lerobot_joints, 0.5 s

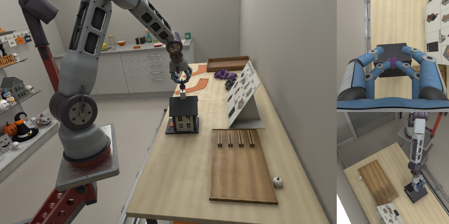R joints -28 26 112 45 24 15, 687 348 292, 22 44 -87, 90 -44 1, 40, tips 19 -28 147, 18 28 147, -18 12 143, -18 -12 143. Torso joints 558. Base. Camera 358 -757 702, 18 87 -46, 96 -26 -12
{"j1.pos": -28.1, "j2.pos": 26.1, "j3.pos": 111.7, "j4.pos": 44.7, "j5.pos": 23.6, "j6.pos": 15.2, "grip.pos": 32, "thumb_x.pos": 18.7, "thumb_y.pos": -28.2, "thumb_z.pos": 146.8, "index_x.pos": 18.4, "index_y.pos": 27.6, "index_z.pos": 146.7, "middle_x.pos": -18.4, "middle_y.pos": 11.5, "middle_z.pos": 143.2, "ring_x.pos": -18.4, "ring_y.pos": -11.6, "ring_z.pos": 143.2, "t1.pos": 558.1, "forward.pos": 0.0, "left.pos": 0.0, "turn_left.pos": 0.0}

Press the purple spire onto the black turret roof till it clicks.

{"j1.pos": -28.3, "j2.pos": 27.2, "j3.pos": 112.3, "j4.pos": 47.6, "j5.pos": 22.3, "j6.pos": 12.2, "grip.pos": 32, "thumb_x.pos": 18.7, "thumb_y.pos": -28.3, "thumb_z.pos": 146.8, "index_x.pos": 18.4, "index_y.pos": 27.8, "index_z.pos": 146.6, "middle_x.pos": -18.4, "middle_y.pos": -1.2, "middle_z.pos": 137.3, "ring_x.pos": -18.4, "ring_y.pos": 1.2, "ring_z.pos": 137.3, "t1.pos": 558.1, "forward.pos": 0.0, "left.pos": 0.0, "turn_left.pos": 0.0}
